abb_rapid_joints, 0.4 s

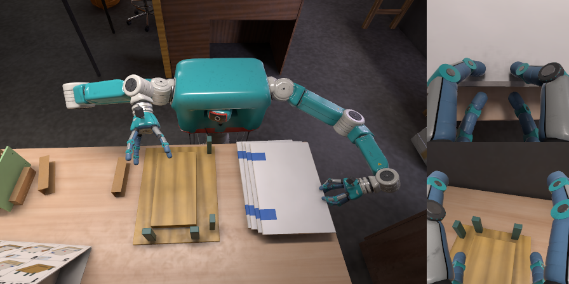R joints 101 86 -47 126 -106 75 16, 478 -248 351, 90 17 -40, -15 -75 -65, 126, tips 0 -73 123, 72 0 123, 0 72 123, -72 0 123. L joints 56 70 -36 65 -47 94 -128, 513 377 71, -3 -82 -57, -71 -38 59, 42, tips 0 28 123, 28 0 124, 0 -28 124, -28 0 124. Torso joints 330. Base. Camera 854 -98 955, -57 5 -82, 6 100 2
T_ROB_R: MoveAbsJ [100.7,86.3,-46.8,126.4,-106.0,75.3,15.8], vmax, fine, tool0;
T_ROB_R: g_MoveTo 126.1;
T_ROB_R: Set_thumb [0.0,-72.6,123.2];
T_ROB_R: Set_index [72.4,0.0,123.3];
T_ROB_R: Set_middle [0.0,72.4,123.3];
T_ROB_R: Set_ring [-72.4,0.0,123.3];
T_ROB_L: MoveAbsJ [55.8,70.1,-36.2,64.5,-46.8,94.1,-127.6], vmax, fine, tool0;
T_ROB_L: g_MoveTo 42.0;
T_ROB_L: Set_thumb [0.0,27.7,123.0];
T_ROB_L: Set_index [27.5,0.0,123.5];
T_ROB_L: Set_middle [0.0,-27.7,123.5];
T_ROB_L: Set_ring [-27.5,0.0,123.5];
Set_torso [329.8];
Set_base [0.0,0.0,0.0];

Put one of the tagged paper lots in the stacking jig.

T_ROB_R: MoveAbsJ [100.8,86.2,-46.9,126.4,-106.0,75.4,15.9], vmax, fine, tool0;
T_ROB_R: Set_middle [0.0,72.3,123.3];
T_ROB_L: MoveAbsJ [56.3,70.6,-35.7,67.7,-46.4,92.7,-124.7], vmax, fine, tool0;
T_ROB_L: g_MoveTo 42.3;
T_ROB_L: Set_thumb [0.0,27.8,123.6];
T_ROB_L: Set_index [27.6,0.0,123.6];
T_ROB_L: Set_middle [0.0,-27.7,123.6];
T_ROB_L: Set_ring [-27.6,0.0,123.6];
